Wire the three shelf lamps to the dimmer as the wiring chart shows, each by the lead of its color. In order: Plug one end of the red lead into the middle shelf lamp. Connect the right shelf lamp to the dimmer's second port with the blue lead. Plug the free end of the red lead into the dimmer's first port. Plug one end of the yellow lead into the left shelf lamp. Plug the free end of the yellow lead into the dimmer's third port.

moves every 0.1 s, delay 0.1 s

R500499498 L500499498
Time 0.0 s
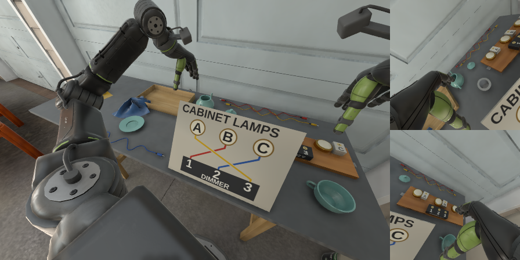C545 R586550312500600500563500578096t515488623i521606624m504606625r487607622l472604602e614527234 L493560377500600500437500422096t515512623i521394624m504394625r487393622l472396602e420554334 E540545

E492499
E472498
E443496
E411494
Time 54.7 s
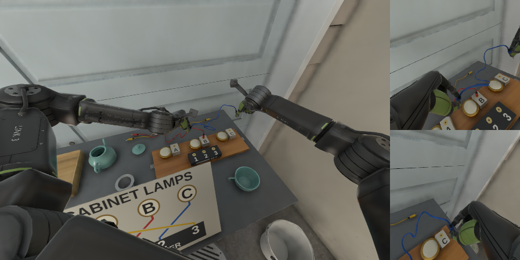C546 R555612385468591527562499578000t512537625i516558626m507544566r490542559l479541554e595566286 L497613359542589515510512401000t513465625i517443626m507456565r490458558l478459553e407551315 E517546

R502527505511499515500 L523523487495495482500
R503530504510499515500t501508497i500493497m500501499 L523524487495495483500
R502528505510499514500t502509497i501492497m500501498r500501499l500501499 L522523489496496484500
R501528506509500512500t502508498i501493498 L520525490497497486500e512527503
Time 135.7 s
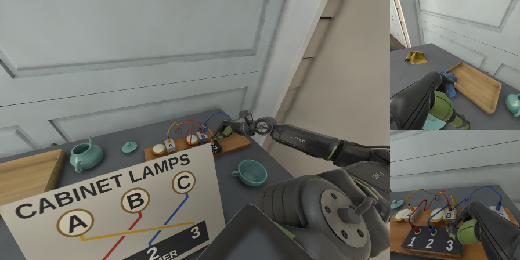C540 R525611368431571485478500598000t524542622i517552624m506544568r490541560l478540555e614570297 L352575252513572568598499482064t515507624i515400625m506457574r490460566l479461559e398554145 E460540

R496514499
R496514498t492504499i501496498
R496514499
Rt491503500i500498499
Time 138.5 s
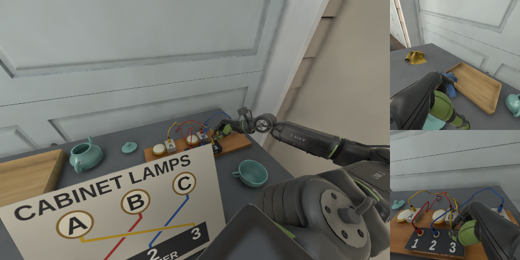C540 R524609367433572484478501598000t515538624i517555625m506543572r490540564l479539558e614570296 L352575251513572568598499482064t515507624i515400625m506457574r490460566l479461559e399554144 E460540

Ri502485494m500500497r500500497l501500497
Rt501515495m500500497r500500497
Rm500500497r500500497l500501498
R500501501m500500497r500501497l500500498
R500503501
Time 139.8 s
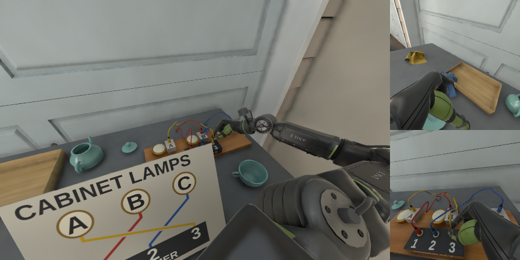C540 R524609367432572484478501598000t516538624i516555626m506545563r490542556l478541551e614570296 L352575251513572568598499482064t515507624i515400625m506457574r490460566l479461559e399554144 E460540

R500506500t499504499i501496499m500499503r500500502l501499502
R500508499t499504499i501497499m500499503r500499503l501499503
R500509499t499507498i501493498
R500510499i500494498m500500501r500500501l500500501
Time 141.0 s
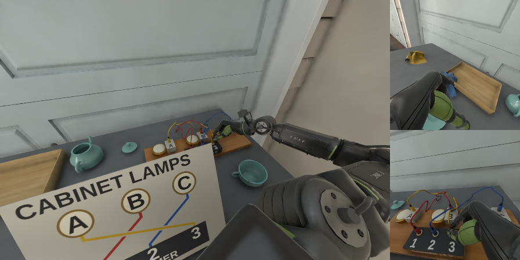C540 R524610368431571485478500598000t518537625i517554625m506544567r490542559l478541554e614570296 L352575252513572568598499482064t515507624i515400625m506457574r490460566l479461559e398554145 E460540

R500514499t497504499i500499500m500500503r500499502l501499502
R499512500t497505499i500497500r500499502
Rt497507498i500495499m499500500r500500501
Rt497507498i500496499m500500499r500501499l500501499
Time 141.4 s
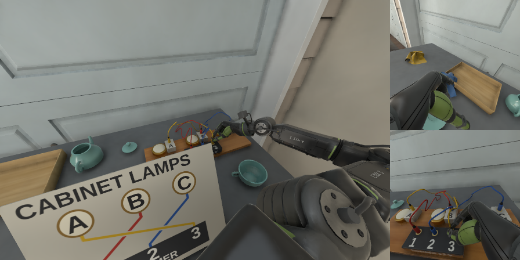C540 R524611368431571485478499598000t519536625i517553625m506544570r490541562l479540556e614570297 L352575252513572568598499482064t515507624i515400625m506457574r490460566l479461559e398554145 E460540

Rt497505498i501498499
Ri500498499r499500500
Rt497505499i500499500m500500501r500499501l500500501
R499509499t496502499i499502500m500500502r500500502
R499506500t496495500i499509500m500500504r500500502l501499503
R499502501t496491500i499512500m500500504r500500502l501498503
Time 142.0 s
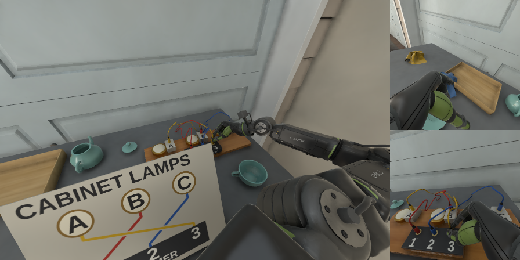C540 R524612368432572484478501598000t519535624i516557625m506544571r490541562l478540557e614569297 L352575252513572568598499482064t515507624i515400625m506457574r490460566l479461559e398554145 E460540

R500497501t495490500i499511500r500500502
R502493502i499506500m500500502r500500502l500500502
R505493502t499498500
R508490502r500499501
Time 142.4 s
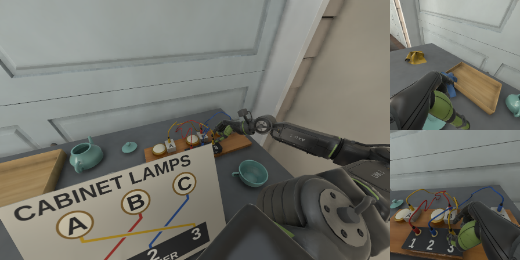C540 R525610368432572484478501598015t515526624i515567625m506544574r490541565l479539559e614569296 L352575251513572568598499482064t515507624i515400625m506457574r490460566l479461559e399554144 E460540

R512485503i500501500r500499501e502508491
R517478504t501500500e502508490
R520471503t501495500i500506500
R522464501t501492500i500508500
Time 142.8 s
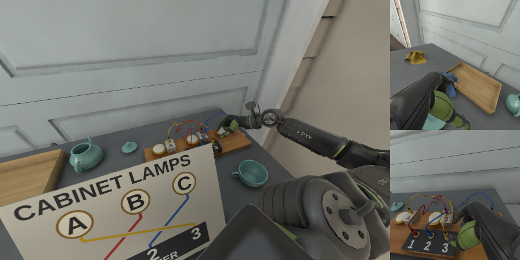C540 R532600369432572484478501598017t515525625i515569625m506544575r490540566l479539560e615571292 L352575251513572568598499482064t515507624i515400625m506457574r490460566l479461559e399554144 E460540

R524460499t500495500i500505500
R528459496t500486500i500513500e502504490
R531459493t500495500i500504500e501505491
R531461492t500486500i500513500e501502493
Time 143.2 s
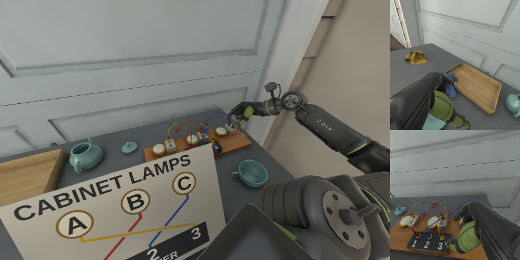C540 R544583367433572484478501598035t515513625i515581626m506544575r490540566l479539560e616573287 L352575251513572568598499482064t515507624i515400625m506457574r490460566l479461559e399554144 E460540

R529465492t500480500i500519500e501500495
R522474494i500518500
R514483496
R506492498
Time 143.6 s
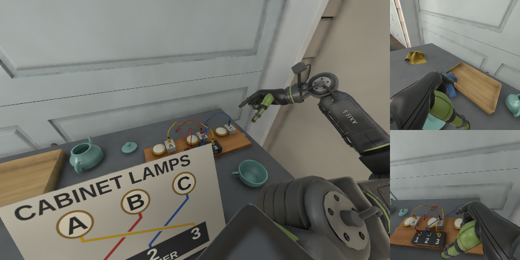C540 R555572365432572484478501598064t515493625i515600625m506544575r490540566l479539560e616572286 L352575251513572568598499482064t515507624i515400625m506457574r490460566l479461559e398554144 E460540

hold
Ri500501500
hold
hold
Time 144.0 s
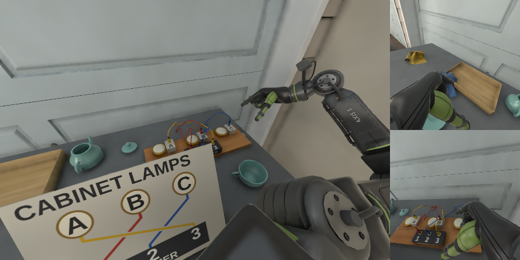C540 R555571364432572484478501598064t515493625i515600625m506544575r490540566l479539560e616572286 L352575251513572568598499482064t515507624i515400625m506457574r490460566l479461559e398554144 E460540

hold
hold
hold
hold
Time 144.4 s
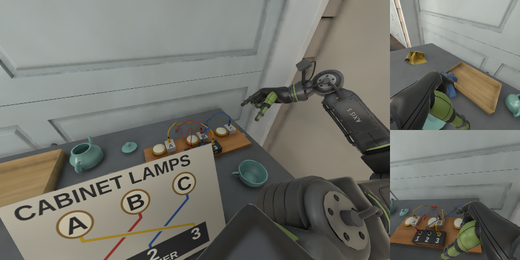C540 R555571364432572484478501598065t515493625i515601625m506544575r490540566l479539560e616572286 L352575251513572568598499482064t515507624i515400625m506457574r490460566l479461559e398554144 E460540

done
